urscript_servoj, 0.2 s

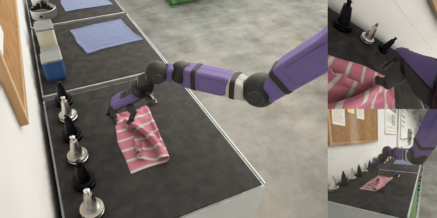R joints 33 30 64 -34 -52 0, 602 -240 1017, 8 -3 -100, 100 1 8, 32, tips 15 24 122, 21 72 123, 4 71 123, -12 72 120, -28 73 108. Torso joints 490. Base. Camera 478 558 1738, -3 -77 -64, -100 4 -1
servoj([0.5698, 0.5155, 1.1227, -0.5878, -0.9000, 0.0068])
rq_move(167)
set_thumb([0.015, 0.024, 0.122])
set_index([0.021, 0.072, 0.123])
set_middle([0.004, 0.071, 0.123])
set_ring([-0.012, 0.072, 0.120])
set_little([-0.028, 0.073, 0.108])
set_torso([0.490])
set_base([0.000, 0.000, 0.0000])

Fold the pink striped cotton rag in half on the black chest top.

servoj([0.5855, 0.5283, 1.1185, -0.8268, -0.9326, 0.0671])
set_thumb([0.016, 0.024, 0.123])
set_index([0.021, 0.072, 0.124])
set_ring([-0.013, 0.072, 0.119])
set_little([-0.028, 0.074, 0.108])
set_base([0.000, 0.000, 0.0001])
